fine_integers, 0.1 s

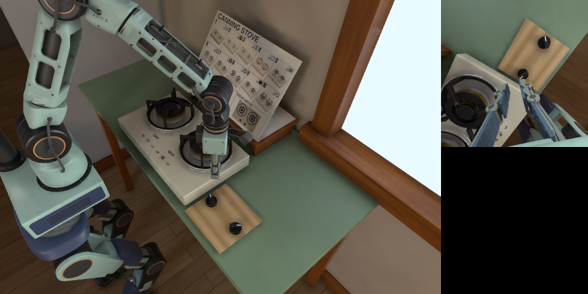R 377 -258 153, 0 1 -100, -69 -73 -1, 23. Base. Camera 28 -707 895, 42 51 -75, 78 -62 1
37729,-25809,15269,-29075,11538,44,2345,0,0,0

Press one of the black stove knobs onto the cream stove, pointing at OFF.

36696,-31900,13469,-29325,11195,-43,2346,-4,4,1
